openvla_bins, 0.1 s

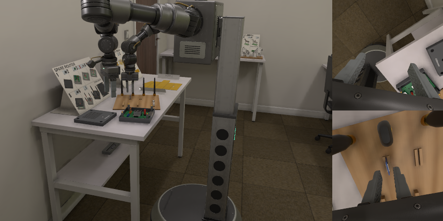R -241 -134 1918, -2 94 34, 100 0 6, 22. L -247 -82 1267, -3 94 34, -48 -31 82, 80. Base. Camera 596, 2 -94 -34

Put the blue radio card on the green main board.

128 131 129 128 127 128 52 128 128 128 128 128 128 185 128 128 128
